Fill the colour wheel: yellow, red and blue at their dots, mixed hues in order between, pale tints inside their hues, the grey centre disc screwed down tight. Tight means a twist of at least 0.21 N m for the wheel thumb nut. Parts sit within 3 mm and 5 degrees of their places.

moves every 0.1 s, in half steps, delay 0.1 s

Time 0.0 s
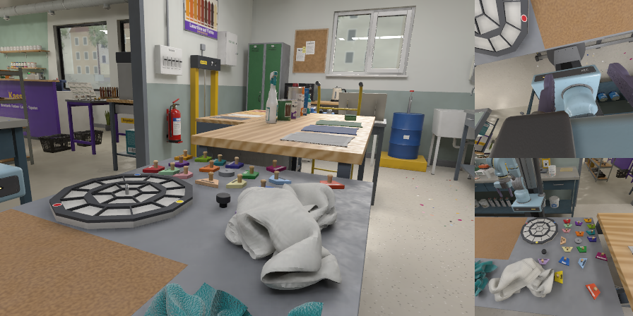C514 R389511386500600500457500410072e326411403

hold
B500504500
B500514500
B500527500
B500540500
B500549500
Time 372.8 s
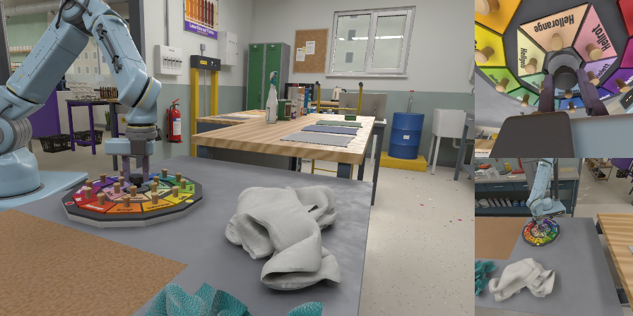C514 R449556420500600500400500495030e403456466

R498504499500514500500
R498504499500520500500
R499502498500528500500
R497502497500536500500
R497502497500540500500
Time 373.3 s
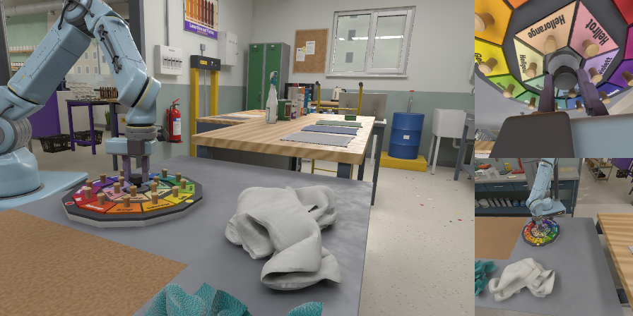C514 R449556419500600500401500515030e404457468

R497504497500540500500
R497504497500538500500
R497502497500532500500
R498502499500522500500
R498504499500516500500
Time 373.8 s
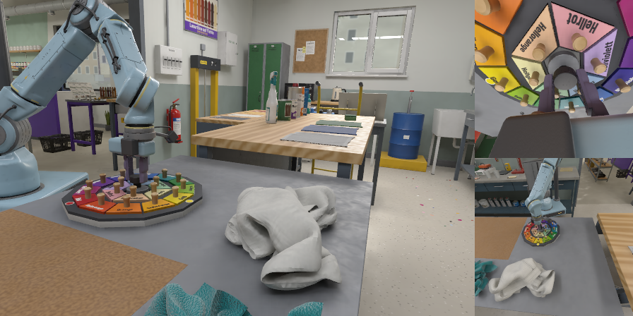C514 R449556418500600500411500546030e406459470

R498502499500514500500
R498502499500512500500
R498504499500512500500
R498504499500520500500
R496502499500530500500
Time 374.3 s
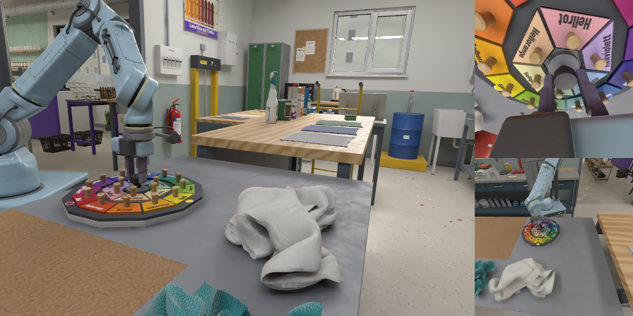C514 R448556417500600500419500558030e407460472

R496502499500536500500
R494504498500538500500
R494502498500538500500
R494502498500538500500
R494504498500540500500
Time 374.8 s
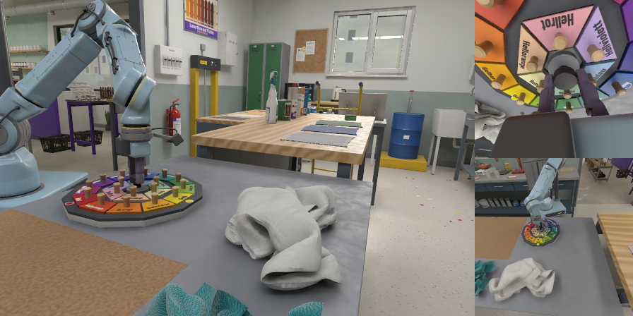C514 R447556416500600500443500582030e409463475

R494502498500540500500
R494502498500538500500
R494504500500538500500
R494504500500540500500
R494502500500540500500
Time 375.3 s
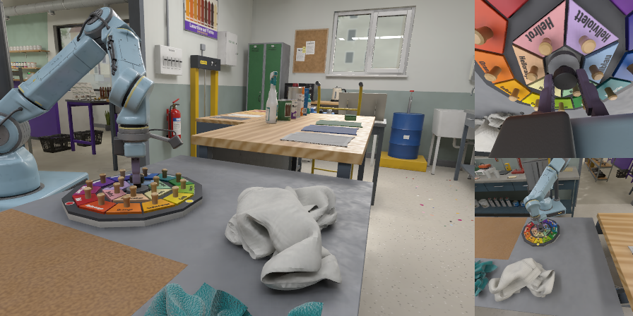C514 R446556416500600500477500597030e412466479

R494502500500538500500
R494502500500538500500
R494504500500540500500
R496502501500538500500
R496502501500534500500
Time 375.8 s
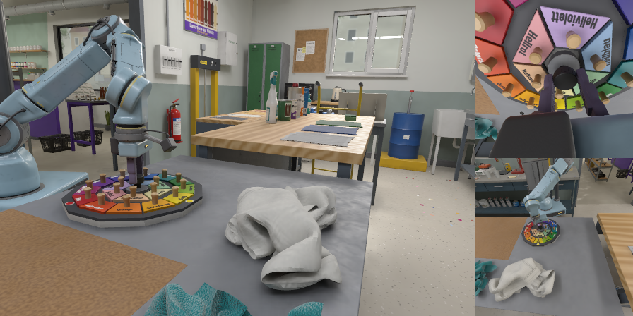C514 R444556416500600500514500599030e414470483

R496502501500528500500
R498502501500520500500
hold
R500502500500502500500
hold
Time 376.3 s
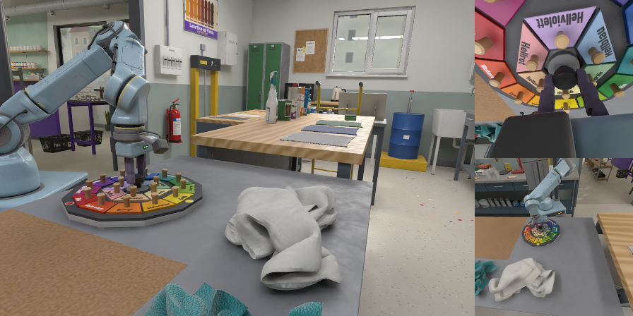C514 R444556416500600500532500595030e415472485

hold
R500502500500500500514
R500502500500500500513
hold
hold
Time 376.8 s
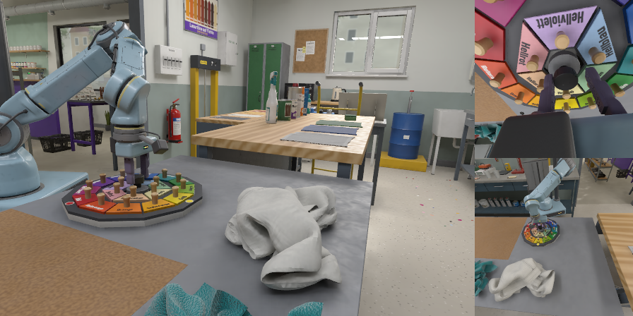C514 R444557416500600500532500595044e416472485

R501500498500498500500
R500500494500494500500
R497498489500490500500
R501496490500482500500
R506496495500470500500
R509498499500464500500
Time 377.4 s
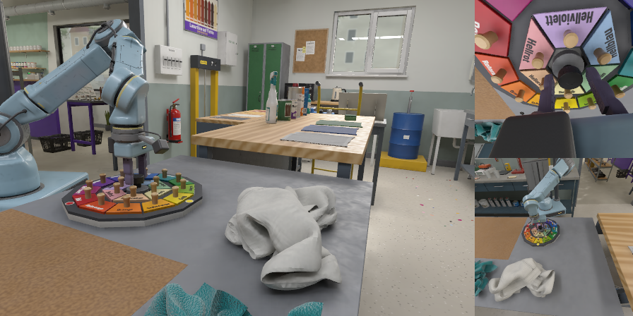C514 R444556414500600500524500597044e415471483

R509498499500462500500
R508500500500460500500
R508500502500462500500
R508500500500462500500
R508500500500462500500
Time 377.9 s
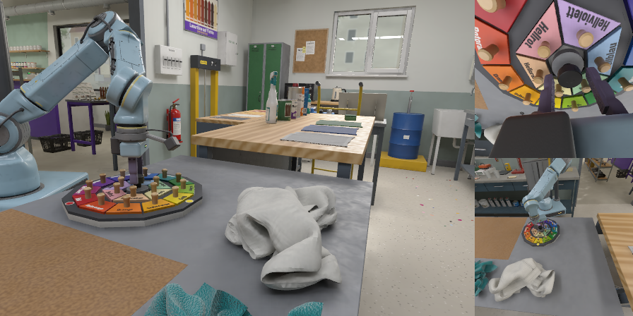C514 R446556414500600500485500599044e412466478

R506500500500462500500
R505500504500462500500
R505500504500462500500
R505500504500462500500
R507500504500462500500
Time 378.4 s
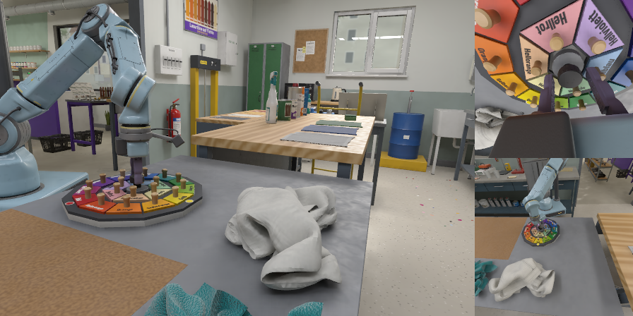C514 R448556415500600499453500588044e410464475

R506500506500462500500
R505500506500462500500
R505500506500462500500
R505500506500462500500
R505500506500462500500
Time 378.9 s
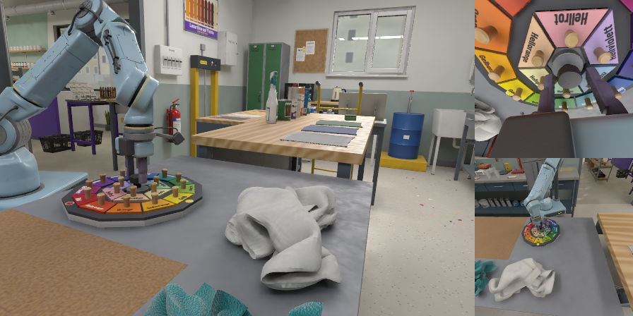C514 R449556416500600500422500563044e407460470

R505500506500462500500
R504498507500462500500
R502498507500462500500
R502500507500462500500
R502500507500462500500
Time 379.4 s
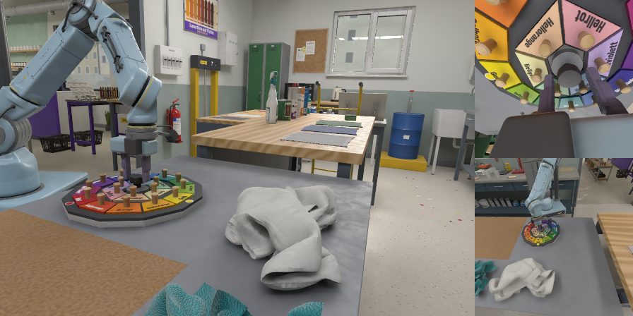C514 R450556418500600500406501534044e405458468

R502498507500462500500
R502500507500462500500
R501500509500462500500
R500500508500462500500
R498500506500462500500
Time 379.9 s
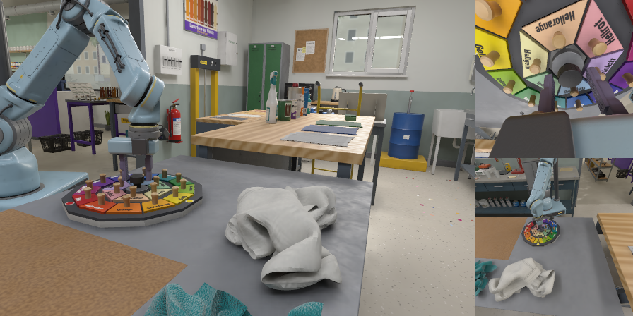C514 R451556420501600500400501494044e402455464

R499500504500462500500
R496500505500462500500
R496500507500462500500
R498500508500462500500
R498500508500462500500
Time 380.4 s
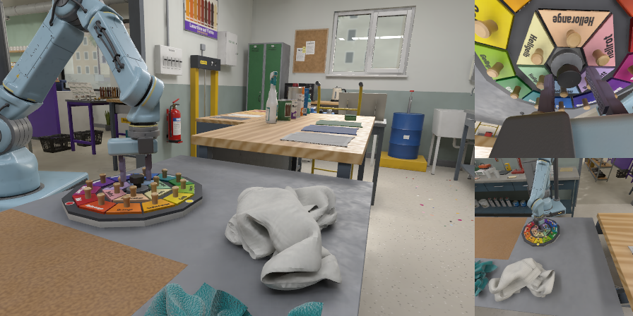C514 R450556422501600500408501461044e400454461

R496500507499462502500
R496500507499462502500
R494500505500462500500
R495500503501462498500
R494500505500462500500
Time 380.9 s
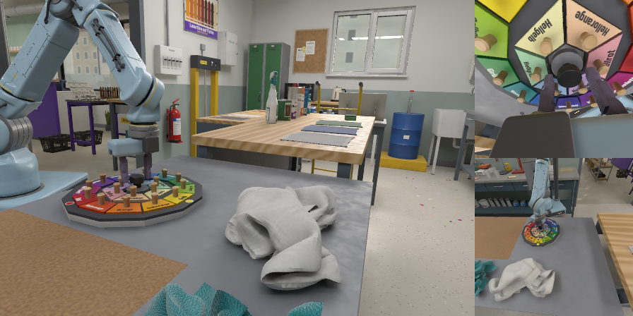C514 R449556424500600500428500431044e398452459

R494500505500462500500
R494500505500462500500
R493500502500462500500
R493500502500462500500e493496496
R491500501500462500500
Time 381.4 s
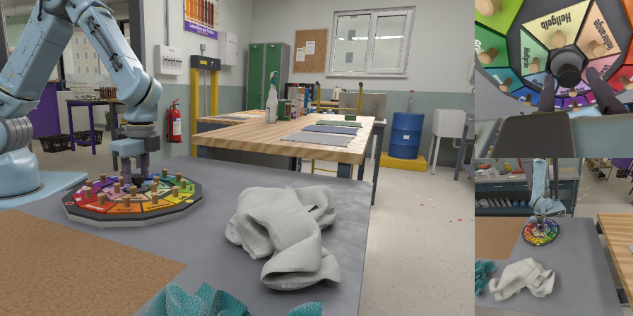C514 R447556425500600500461500408044e395450455

R493500502500462500500
R494500500500462500500
R494500500500460500500
R494500500500462500500
R494500500500464500500
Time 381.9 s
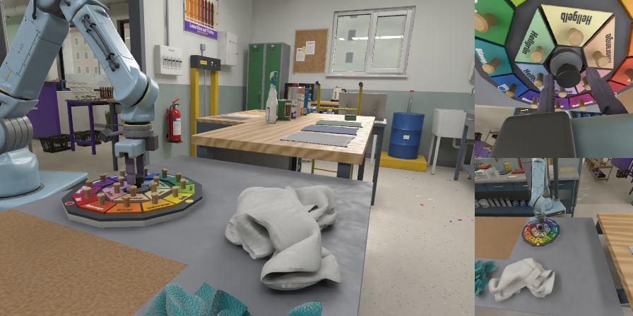C514 R446556425500600500494500400044e393449453

R493500502500462500500
R493500502500462500500
R492500500500462500500
R492500498500462500500
R495500496500462500500
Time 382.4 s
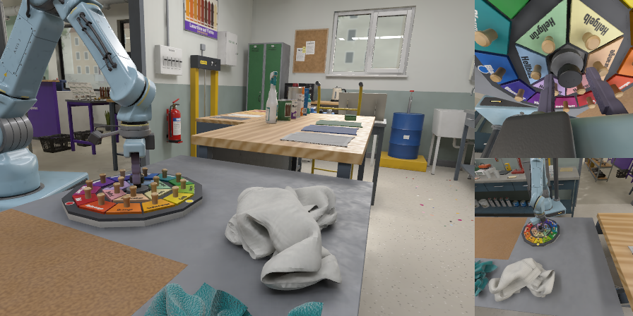C514 R444556425500600500529500404044e390448450

R495500494500462500500
R495500494500462500500
R493500496500460500500
R493500496500462500500
R495500496500462500500
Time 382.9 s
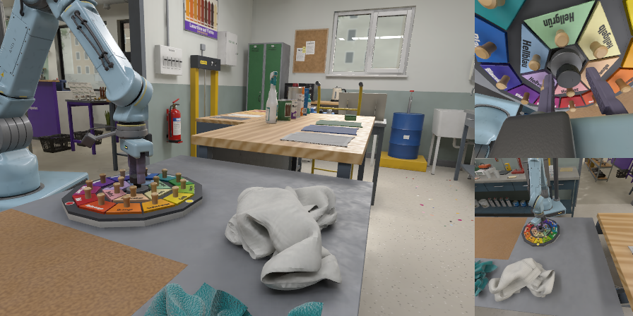C514 R442556424500600500563500422044e389448446

R495500496500462500500
R495500496500462500500
R495500494500462500500
R495500494500462500500
R495500494500462500500
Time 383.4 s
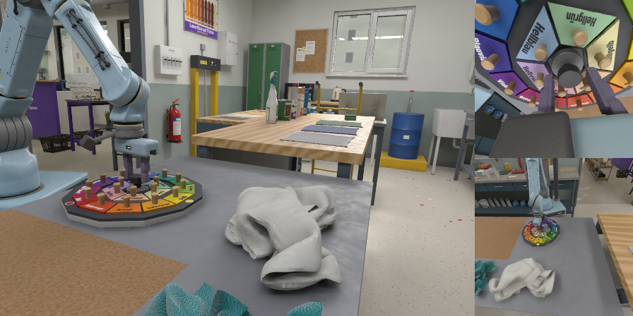C514 R440556422500600500588500453044e386447442

R498500493500464500500
R498500493500464500500
R498500493500462500500
R498500493500460500500
R500500492500462500500
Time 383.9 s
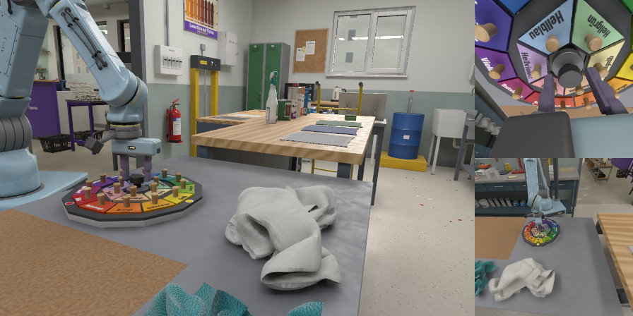C514 R440556421500600500599500488044e385447439

R500500492500462500500
R500500492500462500500
R500500492502462501500
R502500494502462501500
R502500492500462500500
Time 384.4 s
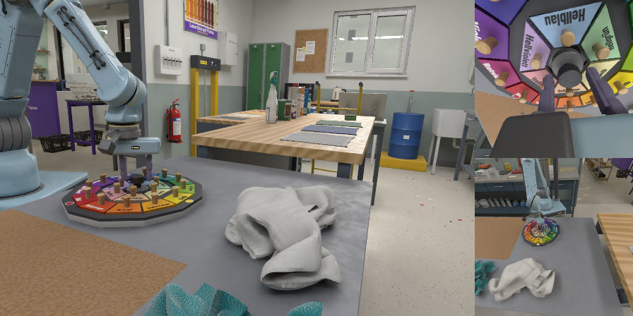C514 R440556418500600500597500525044e384448435

R502500492500462500500
R503500490500462500500
R502500492500464500500
R501500496500472500500
hold
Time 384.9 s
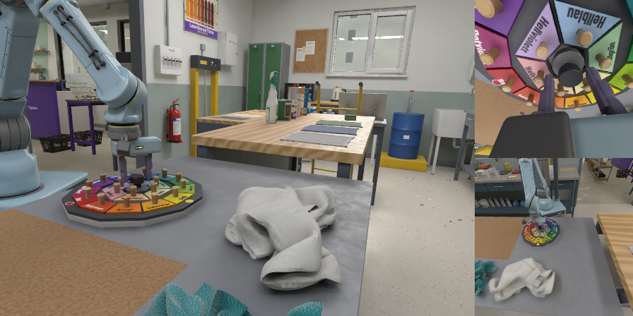C514 R440556417500600500584500555044e383448432

hold
R500500500500500500494
R503502503
R506502508500500500493
R508502509
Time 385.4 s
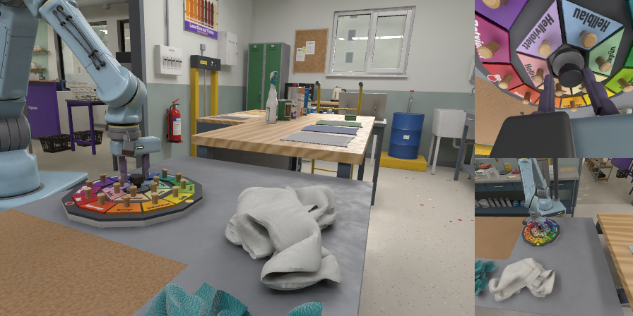C514 R441556417500600500580500559036e384449431

R505500504
hold
hold
R500500500500500500491
hold
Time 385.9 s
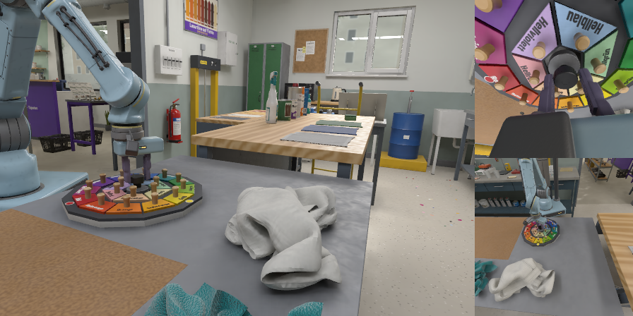C514 R442556418500600500580500559035e384449432

hold
hold
R498500499500500500494
hold
hold
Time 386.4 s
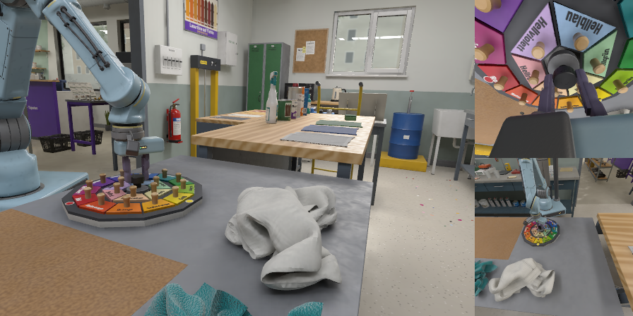C514 R442556418500600500580500559029e384449432

R498500499500506500500
R498502501500516500500
R497504503500526500500
R497504503500532500500
R497504503500538500500
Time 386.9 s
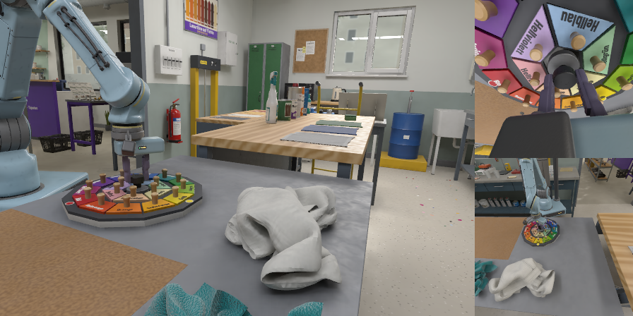C514 R442556418500600500588500548029e385449433

R496504505500540500500
R496504505500540500500
R496502505500538500500
R496502505499540502500
R498502506499540502500
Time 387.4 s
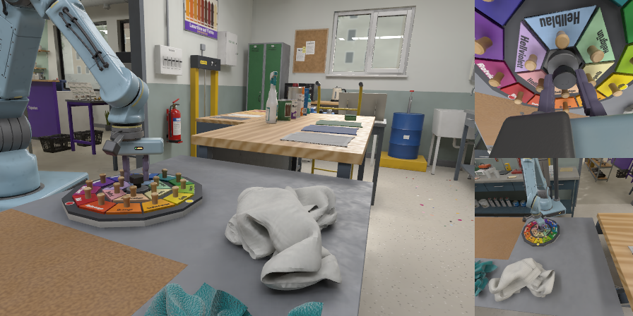C514 R441556419501600500599499513029e385448436

R498502506499540502500
R498504506502540501500
R499504504502540501500
R499502504499540502500
R499502504499540502500
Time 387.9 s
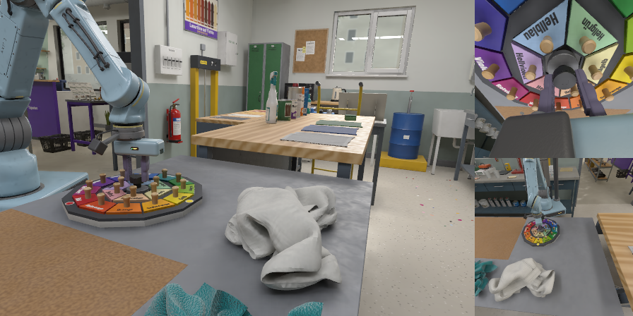C514 R442556421501600500597500476029e387448440

R499504504500540500500
R499502504502534501500
R499502502501522502500
R499504502499516502500
R499504502499514502500
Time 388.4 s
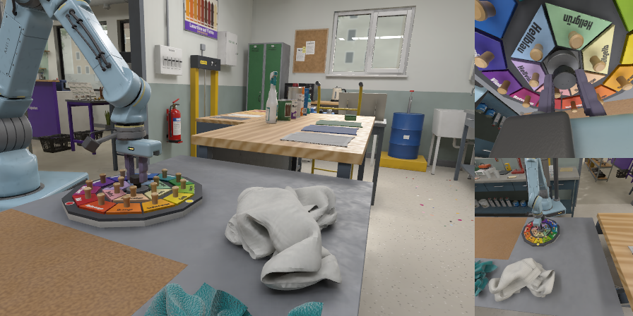C514 R442556422500600500586500450029e387448442

R498502501500514500500
R498502501500514500500
R499504502500520500500
R501504502499530502500
R501502504499532502500
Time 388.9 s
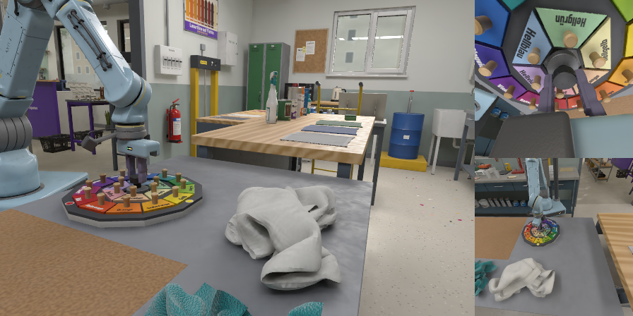C514 R442556422500600500577500436029e388448444

R499502502502524501500
R499502502502516501500
R499504502500514500500
R499504502500514500500
R499502502499514502500
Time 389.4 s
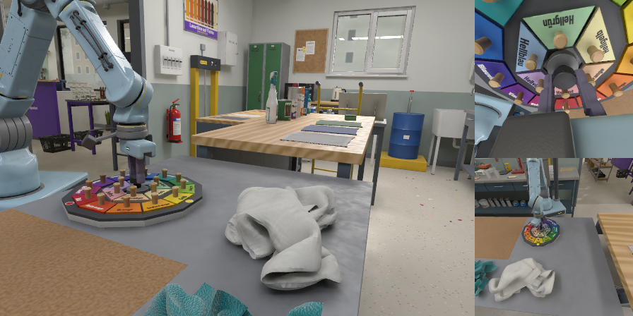C514 R443556423501600500565500424029e389448445

R499502502501520502500
R501502502502530501500
R501504502500536500500
R501504502500538500500
R501502502502534501500
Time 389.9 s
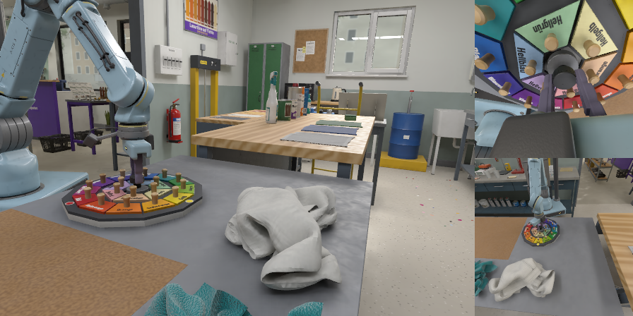C514 R444556423500600500546500411029e390448447

R501502502502524501500
R500504500502516501500
R500504500502514501500
R500504500502514501500
R500502500502514501500
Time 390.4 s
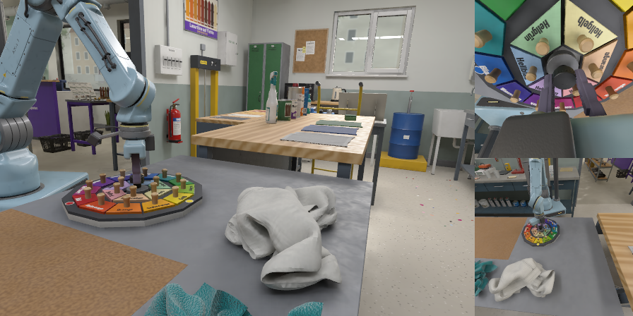C514 R444556423500600500526500403029e391449448

R500504500502520501500
R502504501500530500500
R502504501502538501500
R504502501502540501500
R502504501502534501500
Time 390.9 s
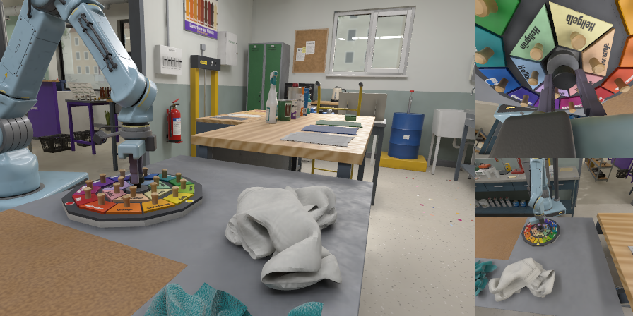C514 R445556424501600500503500400029e392449450

R502504501502524501500
R500502500502516501500
R500502500502514501500
R500504500500514500500
R500502500500514500500
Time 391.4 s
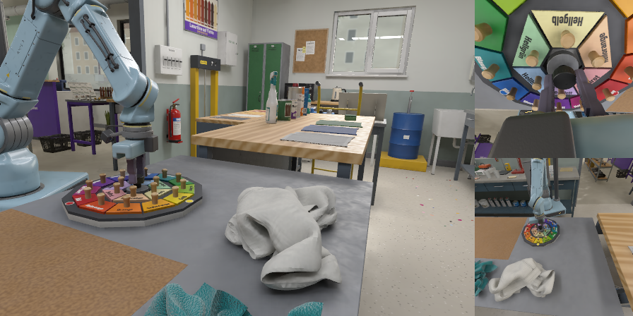C514 R446556423501600500480500402029e393450452

R500502500502520501500
R502502499502530501500
R502504499502536501500
R502504499502538501500
R502502499502540501500
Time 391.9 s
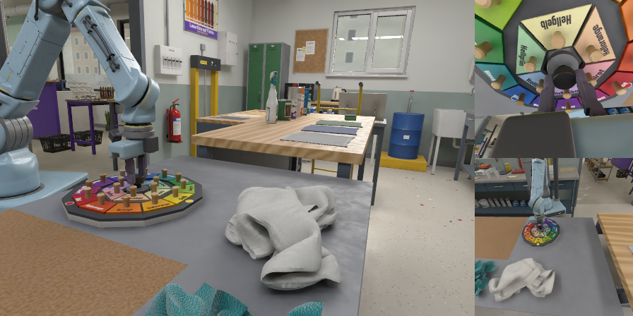C514 R447556423501600500457500410029e395450454

R502504499500540500500
R502504499500534500500
R501502498502524501500
R501502498502516501500
R500502500500514500500
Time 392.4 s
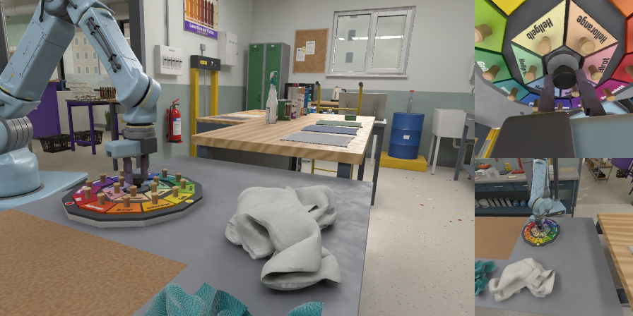C514 R448556422501600500434500425029e396451456

R500504500500514500500
R500504500500514500500
R501502498500520500500
R501502498500530500500
R501504496500536500500
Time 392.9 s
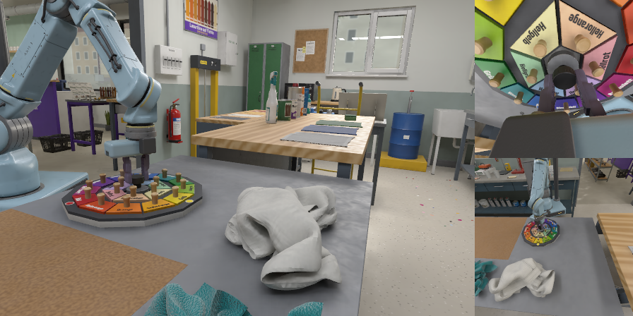C514 R448556422500600500421500438029e398452458

R501504496502538501500
R501502496502540501500
R501502496500540500500
R499502496500540500500
R499502496500538500500
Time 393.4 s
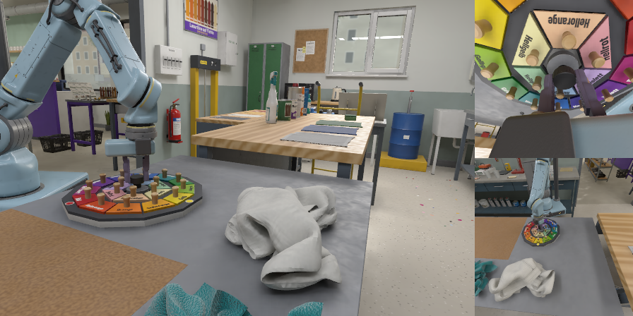C514 R449556421500600500404500470029e400454461

R499504496500532500500
R499502498500524500500
R499502498500516500500
R499502498500514500500
R499504498500514500500
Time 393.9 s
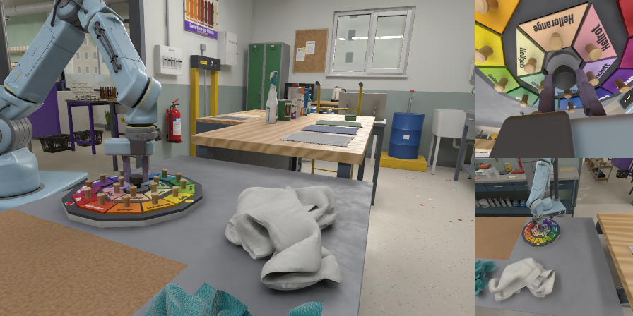C514 R449556420500600500400500494029e401455462

R499502498500512500500
R499502498500518500500
R499502498500528500500
R497504495500536500500
R497502495500540500500
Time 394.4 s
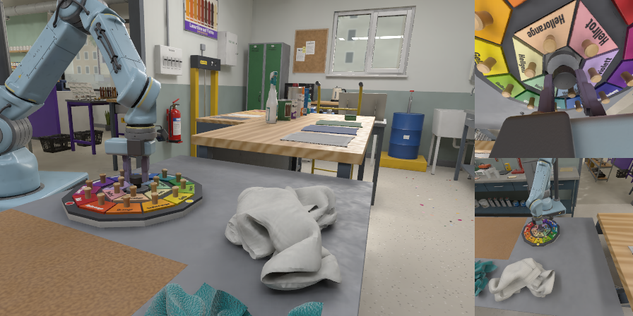C514 R449556419500600500401500510029e402455464

R497502495500540500500
R497502495500538500500
R497502495500538500500
R495504494500540500500
R495502494500540500500
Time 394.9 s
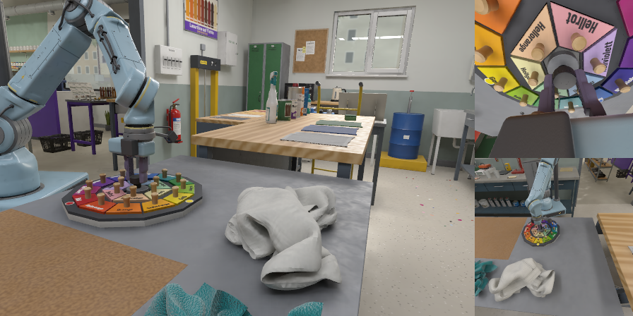C514 R449556418500600500411500546029e404457467

R495502496500538500500
R495502496500538500500
R495502496500540500500
R495504496500540500500
R495502496500538500500
